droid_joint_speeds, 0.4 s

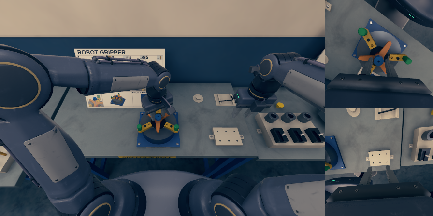R joints -33 -2 -37 111 -23 71 4, 346 -304 182, 0 0 -100, 0 -100 0, 40. L joints -32 28 4 105 -21 60 -104, 377 17 125, 0 0 -100, -45 89 0, 36. Torso joints 502. Base. Head 0 54. Camera 45 -1 646, 58 0 -81, 0 -100 0

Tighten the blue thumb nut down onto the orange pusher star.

[0.00, 0.00, 0.00, 0.00, 0.00, 0.00, 0.00, 0.64, 0.09, -0.42, -0.20, 0.14, 0.07, 0.19, 0.53, 0.64, 0.000, 0.000, 0.000, 0.000, 0.00, 0.00]
